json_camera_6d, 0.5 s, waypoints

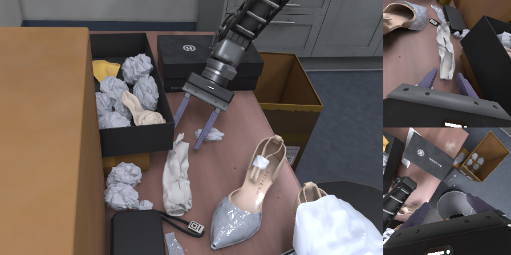R 278 -382 810, -10 74 66, 57 -51 65, 110. L -16 24 832, -45 89 5, -89 -45 -3, 58. Camera 600, 10 -74 -66
{"right": {"position": [0.278, -0.382, 0.810], "rotation": [-0.818, -0.437, 0.373, 0.567, -0.506, 0.650], "gripper": 0.110}, "left": {"position": [-0.016, 0.024, 0.832], "rotation": [0.008, 0.060, -0.998, -0.892, -0.452, -0.035], "gripper": 0.058}}

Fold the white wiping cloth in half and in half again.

{"right": {"position": [0.278, -0.381, 0.809], "rotation": [-0.818, -0.438, 0.372, 0.567, -0.505, 0.651], "gripper": 0.110}, "left": {"position": [-0.018, 0.029, 0.832], "rotation": [0.012, 0.061, -0.998, -0.890, -0.454, -0.038], "gripper": 0.018}}
